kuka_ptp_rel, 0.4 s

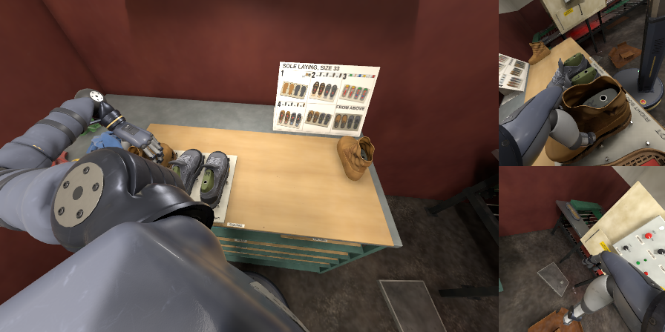R joints 69 91 -44 127 73 -91 58, 422 -420 364, 0 0 -100, 91 -42 0, 96, tips 15 -12 123, 21 106 124, 4 106 125, -13 107 122, -28 104 102. L joints -65 49 68 86 111 -100 -90, 129 588 135, -17 -11 -98, -57 82 0, 62, tips 16 -11 125, 21 -88 126, 4 -88 126, -12 -85 121, -27 -85 109. Torso joints 800. Base. Head 45 53. Camera 103 53 642, 42 42 -80, 70 -71 0

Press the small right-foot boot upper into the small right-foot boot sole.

R: PTP_REL {A1 0.03, A2 0.01, A3 0.04, A4 0.03, A5 0.04, A6 -0.05, A7 0.01}
L: PTP_REL {A1 3.83, A2 -0.90, A3 -2.28, A4 -0.04, A5 -3.51, A6 -0.85, A7 -0.27}
L: GRIP(47.5)
L: SET_thumb({thumb_x -1.4, thumb_y 0.2, thumb_z 0.2})
